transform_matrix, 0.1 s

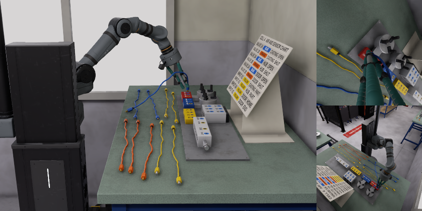R 473 -574 939, 3 -46 -89, -1 -89 46, 18. Base. Camera -1540 -414 1444, 96 -1 -29, -1 -100 -1
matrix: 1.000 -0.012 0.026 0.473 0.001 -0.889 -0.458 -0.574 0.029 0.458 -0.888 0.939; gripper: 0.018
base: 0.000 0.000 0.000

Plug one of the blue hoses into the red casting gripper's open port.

matrix: 1.000 -0.014 0.027 0.472 0.000 -0.889 -0.458 -0.574 0.031 0.457 -0.889 0.931; gripper: 0.000
